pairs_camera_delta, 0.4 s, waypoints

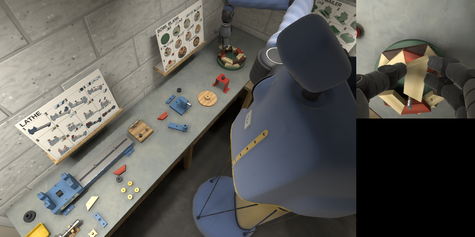R 339 -549 1652, 5 55 83, -17 -82 55, 25, tips 0 -24 175, 15 25 177, -15 23 177. Base. Camera 2106, 0 -54 -84

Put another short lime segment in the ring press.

position x=+74 y=-51 z=+46 rotation rx=+0.8 ry=+8.3 rz=+10.5 grip=-14 thumb thumb_x=+0 thumb_y=+27 thumb_z=-12 index index_x=+0 index_y=-23 index_z=-9 middle middle_x=+0 middle_y=-21 middle_z=-7 | base forward=+0 left=+0 turn_left=+0.0
